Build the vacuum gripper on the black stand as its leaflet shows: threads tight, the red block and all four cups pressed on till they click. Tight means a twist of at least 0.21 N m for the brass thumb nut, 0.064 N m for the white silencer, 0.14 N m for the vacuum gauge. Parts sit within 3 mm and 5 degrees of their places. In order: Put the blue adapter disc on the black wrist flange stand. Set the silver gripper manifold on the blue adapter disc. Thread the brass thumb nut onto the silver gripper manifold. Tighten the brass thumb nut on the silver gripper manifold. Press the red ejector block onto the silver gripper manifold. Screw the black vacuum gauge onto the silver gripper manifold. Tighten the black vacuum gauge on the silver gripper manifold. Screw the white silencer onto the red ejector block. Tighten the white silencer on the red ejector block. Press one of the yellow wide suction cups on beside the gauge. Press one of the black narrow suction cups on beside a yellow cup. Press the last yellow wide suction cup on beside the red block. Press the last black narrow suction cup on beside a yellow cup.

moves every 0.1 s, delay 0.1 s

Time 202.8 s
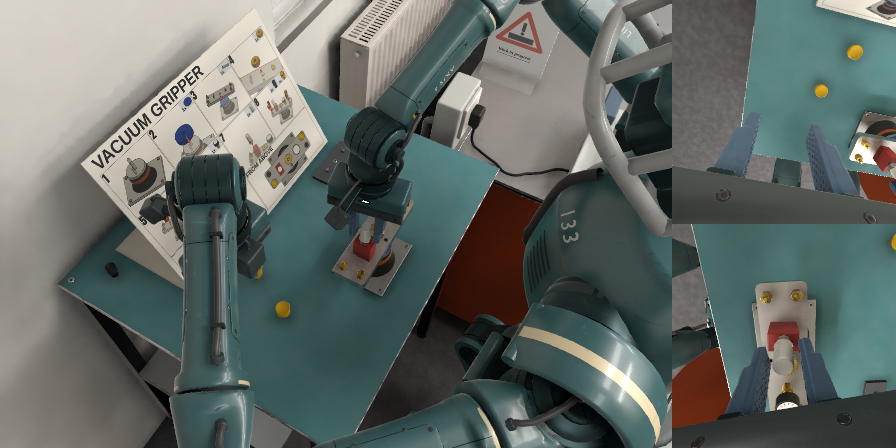C556 R518686371501600501402500519028e567602420 L472669341501600498554502584044e485629267

R500500500500457500500
R500500500500452500500
R500500500500451500500
R500500500500451500500
R500500500500451500500
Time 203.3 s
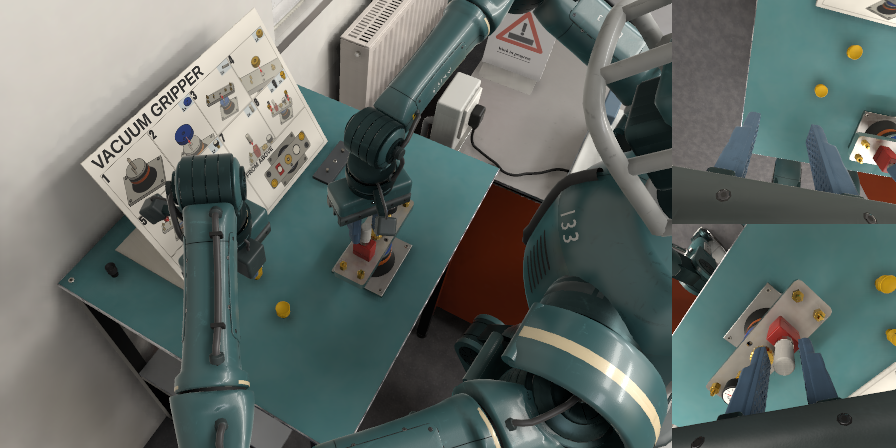C556 R519686372500600501424501434028e566608425 L472669341501600498554502584044e485629267

R500500500500452500500
R500500500500452500500
R500500500500451501500e500506504
R500501500500451501500
R501500500500451500500
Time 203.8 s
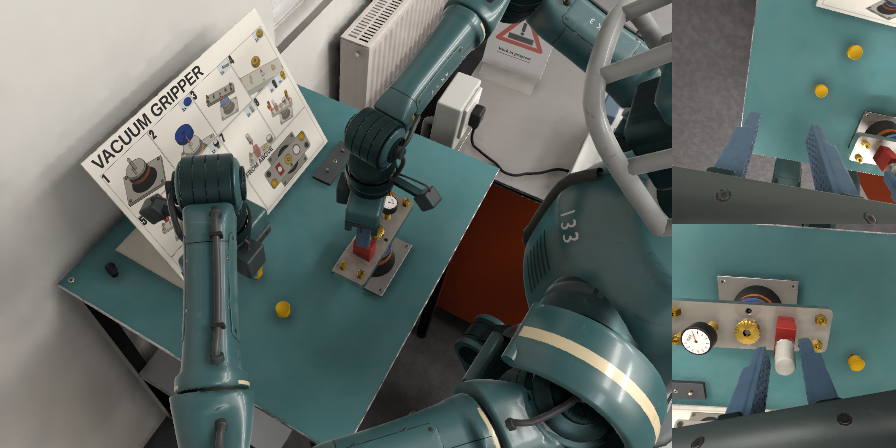C556 R519686374498600500505500400028e565613427 L472669340501600498554502584044e485629267

R500500500500451500500
R500500500500451500500
R500500500500451500500
R500500500500451500500
R500500500500452500500
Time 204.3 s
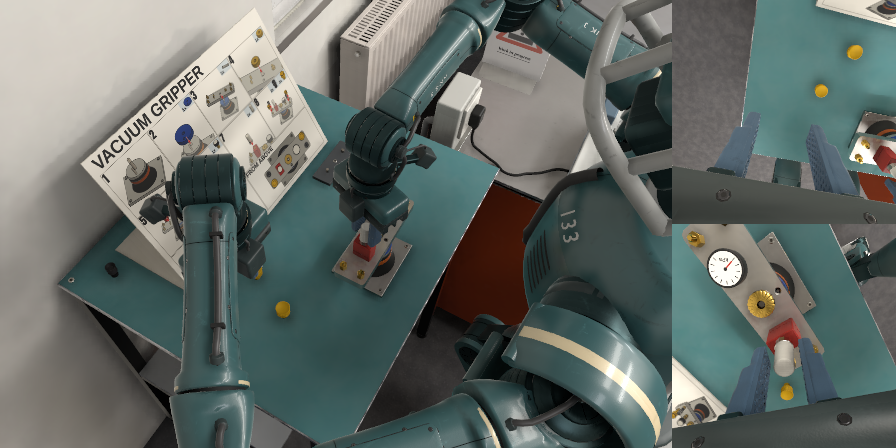C556 R517686375499600499582501443028e565619430 L472669341501600498554502584044e485629267

R500500500500451500500
R500500500500451500500
R500500500500451500500e500503501
R499500500500451500500
R499500500500451500500
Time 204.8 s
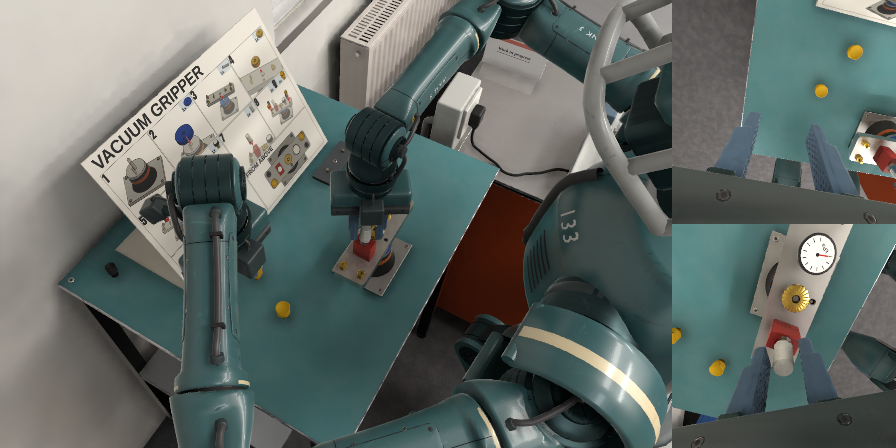C556 R515686375500600499597501523028e564622430 L472669340501600498554502584044e485629267

R500500499500452500500
R500500500500452500500
R500500500500451500500
R500500500500452500500
R500500500500452500500
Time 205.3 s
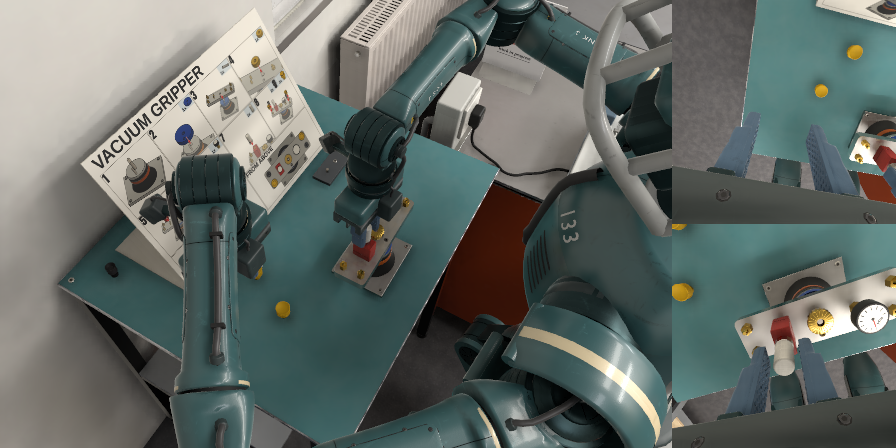C556 R514686373501600499542501591028e564626431 L472669341501600498554502584044e485629267

R500500500500451500500
R500501500500451500500
R500500500500451500500e500500500
R500500500500453500500
R500500500500462500500
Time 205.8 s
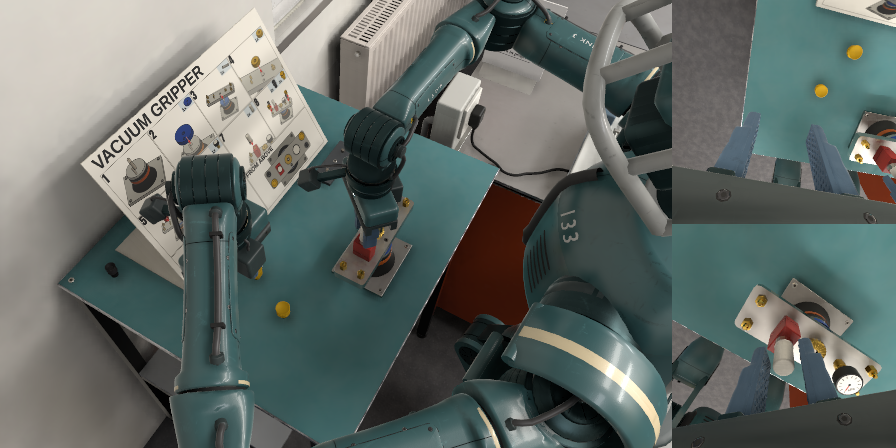C556 R516686371502600500448501585028e564628431 L472669340501600498554502584044e485629267

R500500500500473500500
R499500500500485501500
R500500500
hold
R500500500500501500495
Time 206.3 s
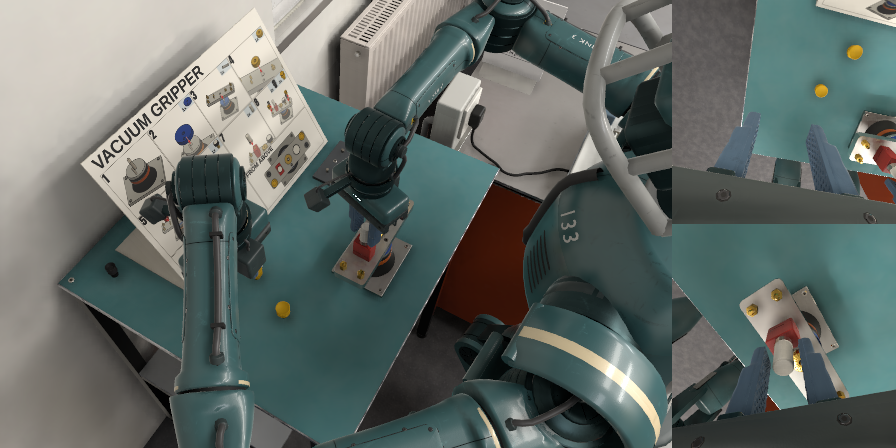C556 R516686371501600500433500574028e564629432 L472669341501600498554502584044e485629267

hold
hold
R500500500500500499495
hold
R500500500500500500495
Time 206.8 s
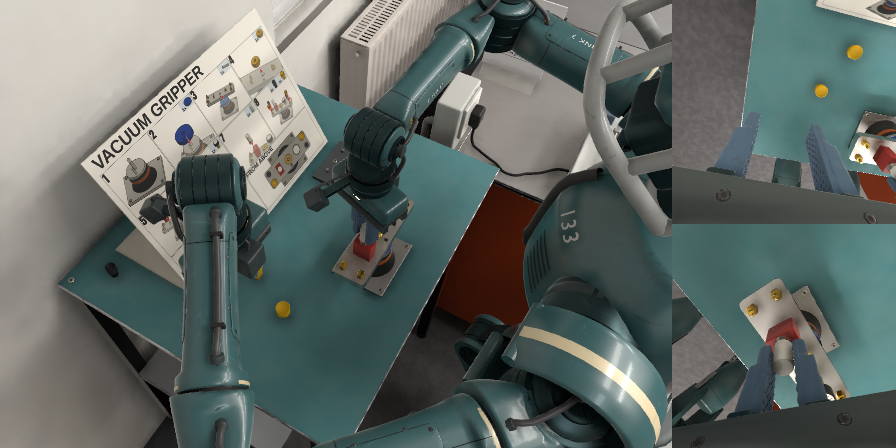C556 R516686371502600500433501574018e564629431 L472669340501600498554502584044e485629267

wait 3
R500500500500500500495
hold
hold
R500500501500508500500
R500500501500519500500
R500500501501530500500
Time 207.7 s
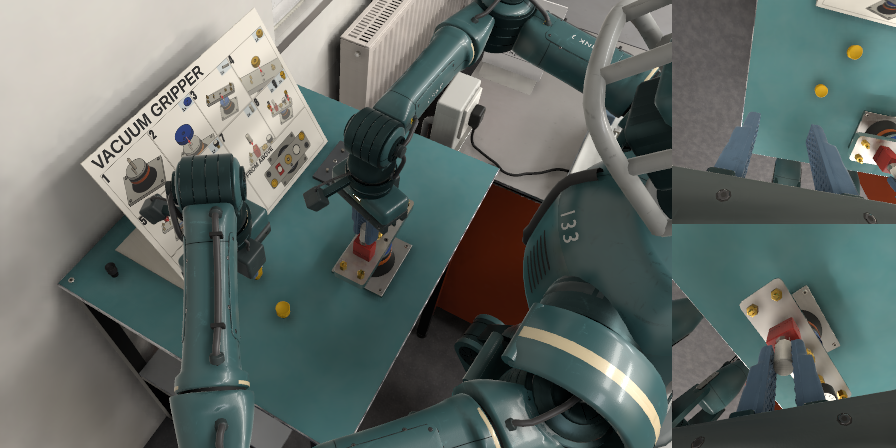C556 R516686371502600500444501583016e564629431 L472669340501600498554501584044e485629267

R500500500501539500500
R500500500500543500500
R500501500500544500500
R500500500500544500500
R500500500500544500500
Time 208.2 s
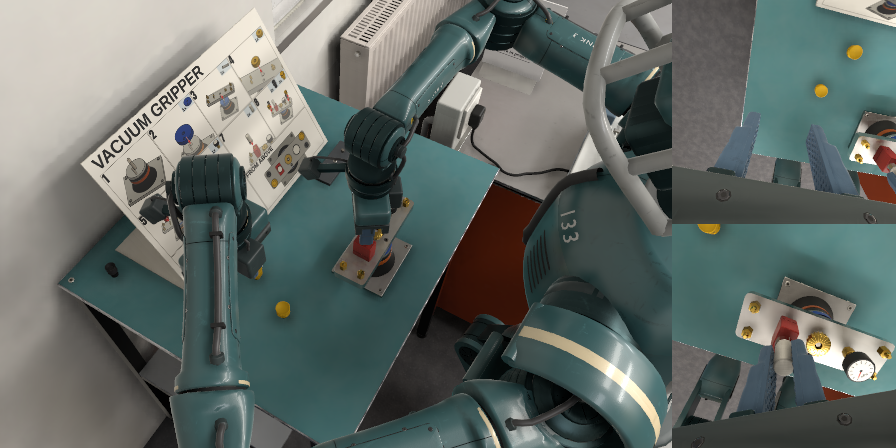C556 R514686372501600499510501600016e564627431 L472669341501600498554502584044e485629267

R500500500500544500500
R500500500500544500500e501492499
R500500500500543500500
R500500500500543500500
R500500500500544500500
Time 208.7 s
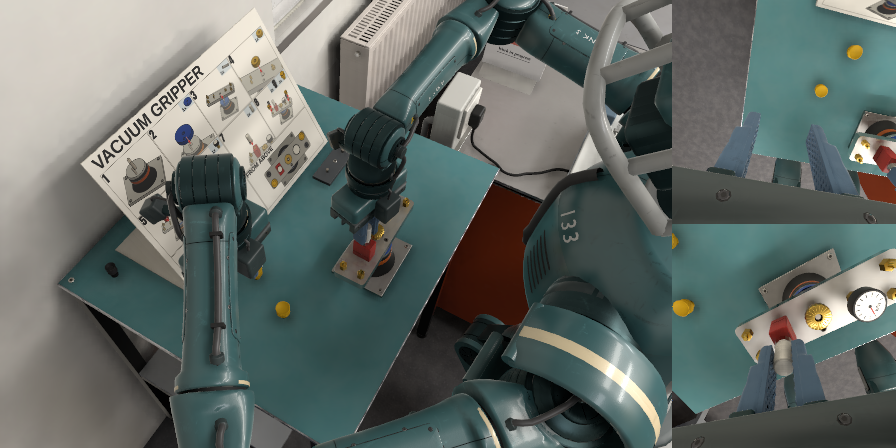C556 R514686374500600499584501554016e564624431 L472669340501600498554502584044e485629267

R500500500500544500500
R500500500500544500500
R500500500500543500500
R500500500500543500500
R499500500500543500500e500492497
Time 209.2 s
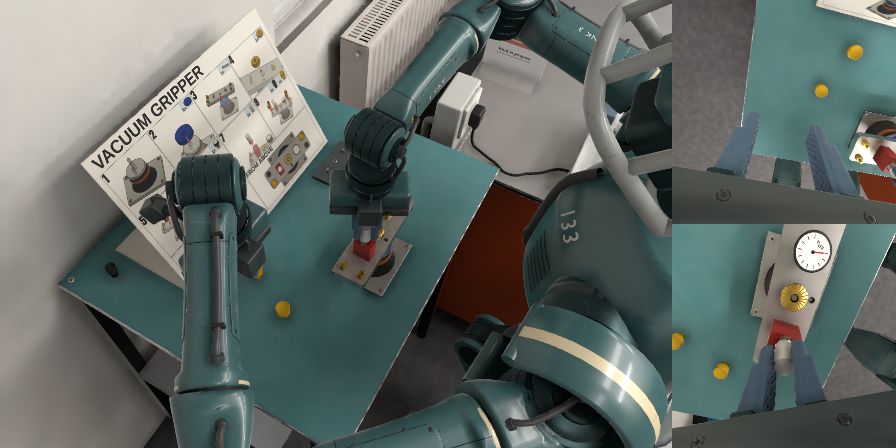C556 R516686375499600499598501483016e564621430 L472669340501600498554502584044e485629267

R500500500500543500500
R500500500500544500500
R500500500500545500500
R499501500500544500500
R499501500500543500500
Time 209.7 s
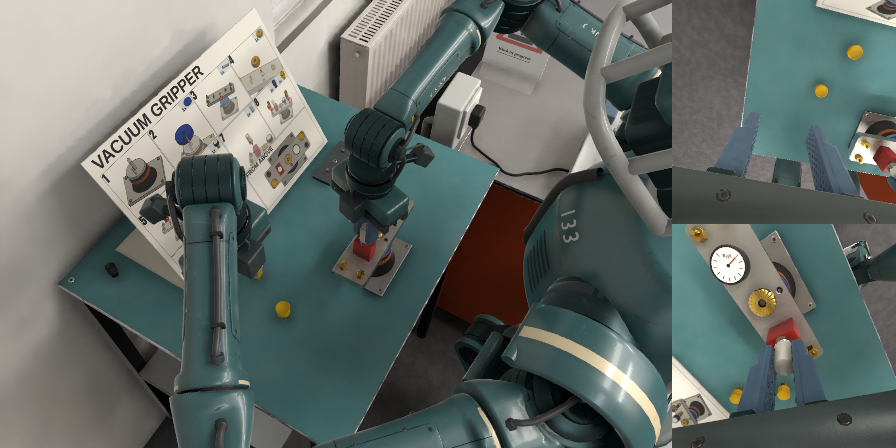C556 R518686375499600500547500412016e565617429 L472669341501600498554502584044e485629267

R499501500500541500500e501490496
R499501500500534500500
R499501500500524500500
R499501500500513500500
hold
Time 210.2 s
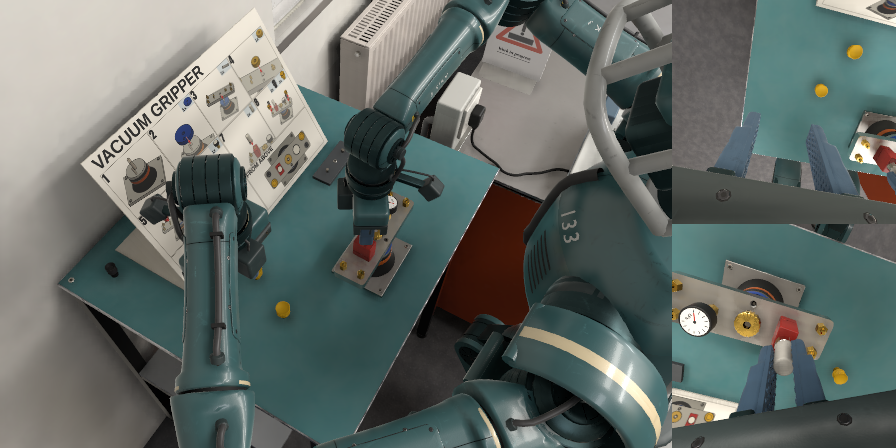C556 R519686374499600501495501400016e565614427 L472669341501600498554502584044e485629267

hold
R499501500500508500500
R499500500500518500500
R499500500500529500500
R500500500500538500500
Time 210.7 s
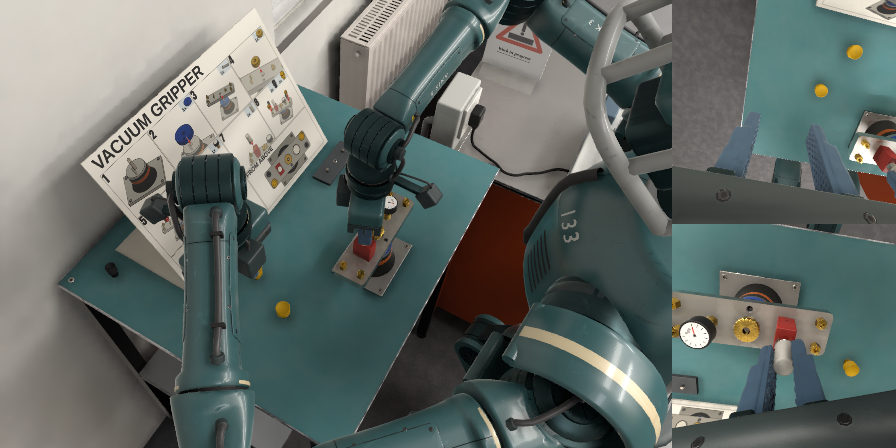C556 R519686374499600501476501403016e565613427 L472669340501600498554502584044e485629267

R500501500500542500500
R500501500500542500500
R499501500500542500500
R499501500500543500500
R499501501500544500500
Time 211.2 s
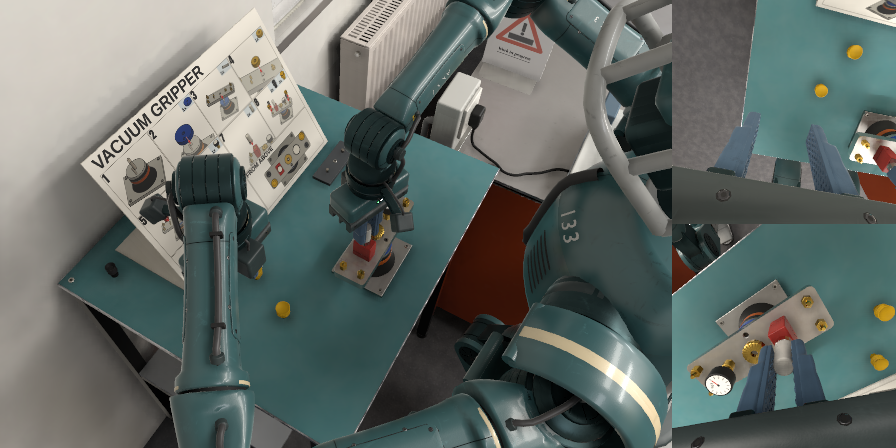C556 R519686372500600501415501448016e566608424 L472669341501600498554502584044e485629267

R499501501500544500500
R500501501500543500500e502486491
R500501501500541500500
R500501501500533500500
R500500501500523500500
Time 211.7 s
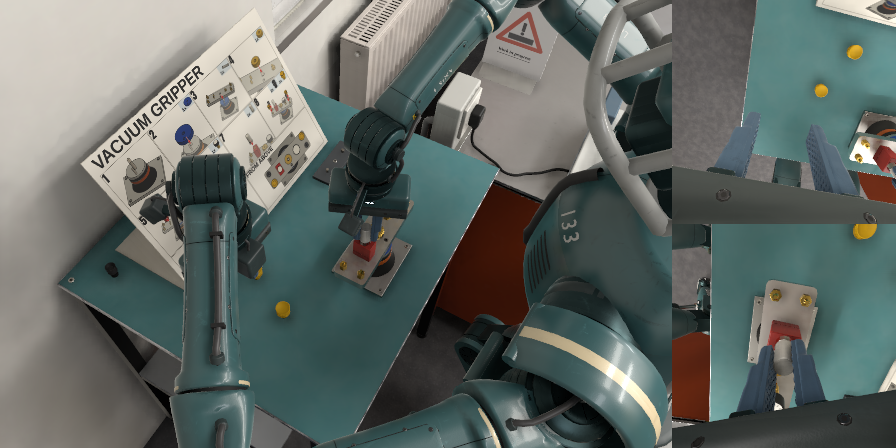C556 R517686371501600501403501524016e567602420 L472669340501600498554501584044e485629267

R500500501500512500500
R500500501500504500500
hold
hold
R500500501500499500515
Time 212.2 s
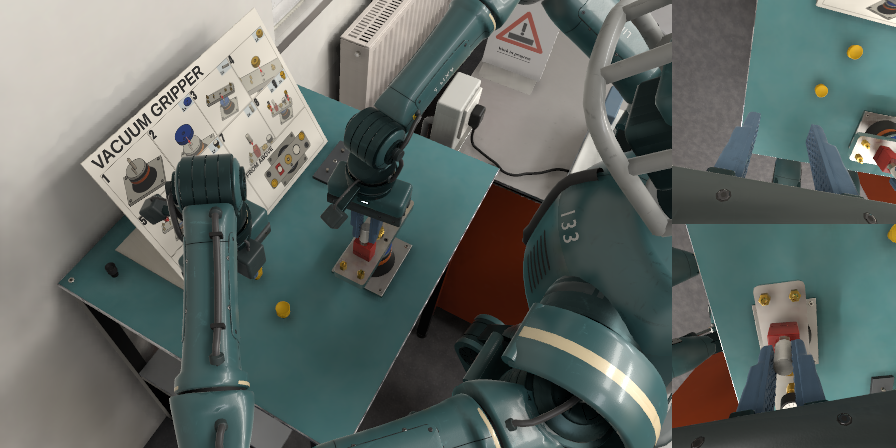C556 R517686370501600501408501540016e567601420 L472669340501600498554501584044e485629267

R500500501500499500513
hold
R500500499500500500500
R500500499500495500500
R500500500500485500500
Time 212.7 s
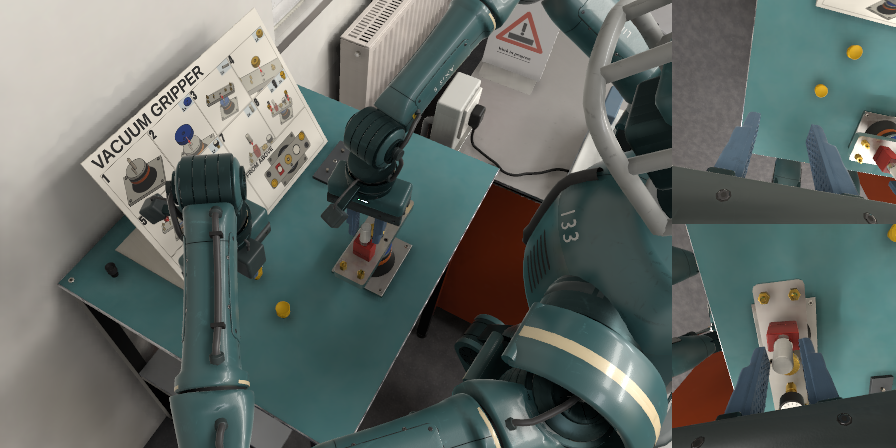C556 R517686371501600501407501537029e567601420 L472669340501600498554502584044e485629267

R500500500500473500500
R500500500500461500500
R500500500500454500500
R500500500500451500500
R500500500500451500500
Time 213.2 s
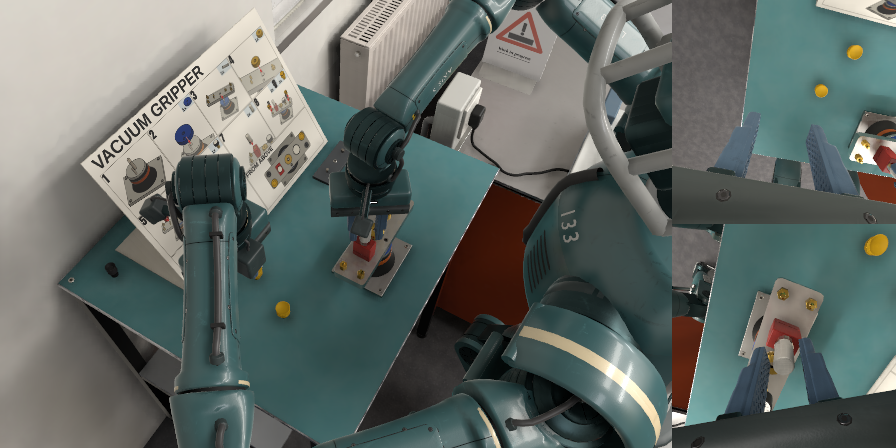C556 R518686371501600501403501475029e566607424 L472669341501600498554502584044e485629267

R500500500500452500500
R500500500500451500500
R500501500500451501500
R500501500500451501500
R500501500500451500500
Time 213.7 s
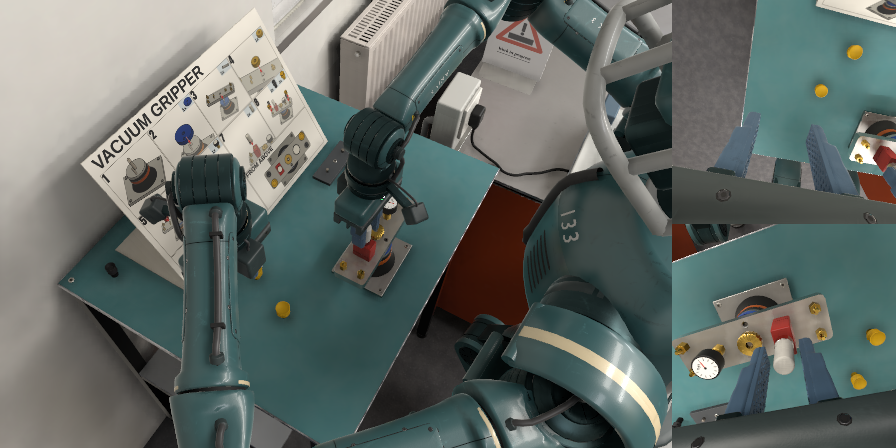C556 R519687373499600501461500408029e565613427 L472669341501600498554502584044e485629267

R499500500500451500500
R499500500500452500500
R500500500500452500500
R501501500500451500500e499507502
R500500500500451500500
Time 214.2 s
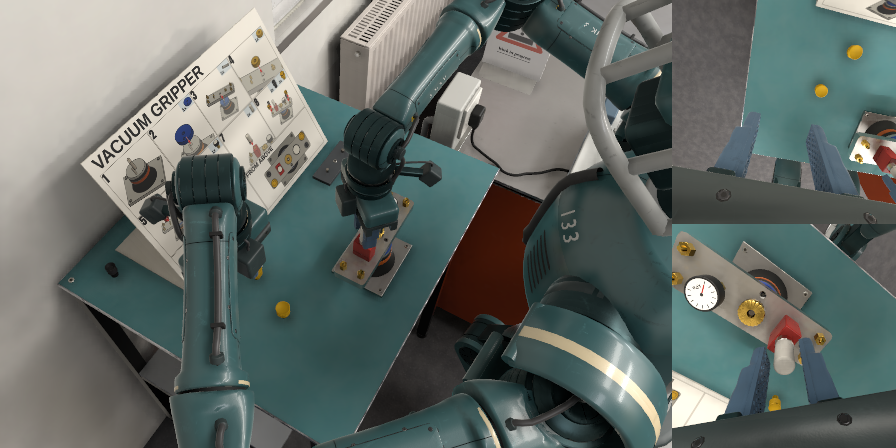C556 R518687375499600500549500413029e565618429 L472669341501600498554502584044e485629267

R500500500500451500500
R500500500500451500500
R500500500500451500500
R500500501500451500500
R500500500500451500500
